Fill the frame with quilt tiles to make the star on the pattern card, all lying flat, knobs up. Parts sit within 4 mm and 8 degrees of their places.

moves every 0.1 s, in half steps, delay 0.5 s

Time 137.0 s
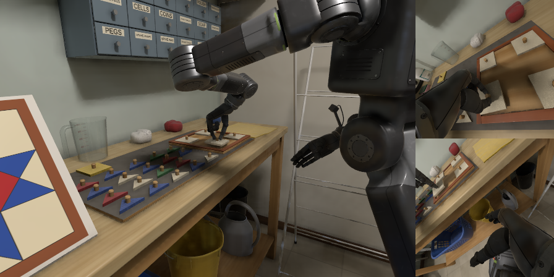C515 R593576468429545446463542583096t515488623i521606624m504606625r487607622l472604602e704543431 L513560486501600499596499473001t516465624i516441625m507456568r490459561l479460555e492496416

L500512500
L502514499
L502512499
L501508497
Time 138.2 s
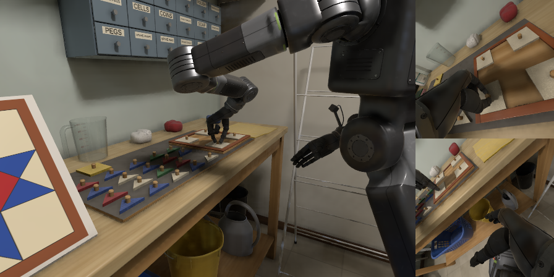C515 R593576468429545446463542583096t515488623i521606624m504606625r487607622l472604602e704543431 L514563484501600499594499467001t516465624i516441625m507456568r490459561l479460555e492497414

Lt500503500i499497500
Lt500503500i499497500
Lt500503500m500500502r500500502l500500502
Lr500501503
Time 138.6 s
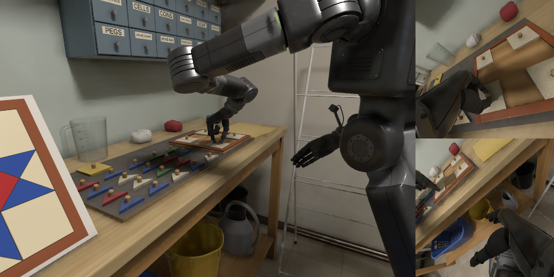C515 R593576468429545446463542583096t515488623i521606624m504606625r487607622l472604602e704543431 L514563484501600499594499467003t516466624i516439626m507456568r490459561l479460555e492497413

Lm500500502
Lm499500502r500501503l500500502
Lm499500502r500500502
L502502499m500500502r500500502
